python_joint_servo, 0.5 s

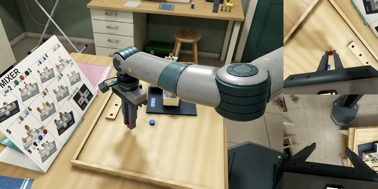R joints 86 43 -59 124 -76 115 -97, 476 -214 264, 0 0 -100, 0 100 0, 128. L joints 91 65 -101 89 90 -79 -91, 604 513 54, 1 0 -100, 91 -42 1, 20. Torso joints 745. Base. Camera 300 1063 687, 33 -71 -63, -91 -42 0
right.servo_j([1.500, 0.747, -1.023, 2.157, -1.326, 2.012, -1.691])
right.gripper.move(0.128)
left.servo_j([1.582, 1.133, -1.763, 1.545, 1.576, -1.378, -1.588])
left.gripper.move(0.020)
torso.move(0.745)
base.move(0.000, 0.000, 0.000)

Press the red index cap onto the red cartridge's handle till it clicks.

right.servo_j([1.502, 0.746, -1.023, 2.156, -1.324, 2.013, -1.691])
left.servo_j([1.713, 1.016, -1.736, 1.752, 1.632, -1.508, -1.272])
left.gripper.move(0.014)
torso.move(0.744)
